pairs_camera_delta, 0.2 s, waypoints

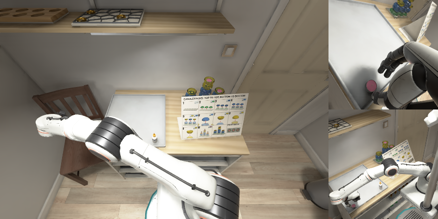R -384 169 824, 1 63 78, 90 -35 27, 50, tips 21 31 177, 34 103 178, 9 102 178, -14 57 94, -30 55 84. Base. Head 0 50. Camera 828, 0 -64 -77

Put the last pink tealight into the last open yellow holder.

position x=+0 y=+10 z=+13 rotation rx=-0.1 ry=-0.5 rz=+0.3 grip=+1 thumb thumb_x=+0 thumb_y=+0 thumb_z=+0 index index_x=+0 index_y=-1 index_z=+1 ring ring_x=+0 ring_y=+0 ring_z=+0 little little_x=+0 little_y=+0 little_z=+0 | base forward=+0 left=+0 turn_left=+0.0
